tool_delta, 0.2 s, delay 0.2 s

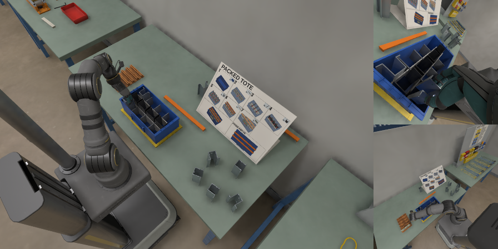R -293 904 708, -7 99 12, 67 14 -73, 29, tips 12 18 104, 18 59 105, 3 60 105. Base. Camera 1031, 0 85 52, 100 0 0

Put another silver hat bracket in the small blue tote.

R499502510500500500485t502519495i500488497m500493498 B500500500
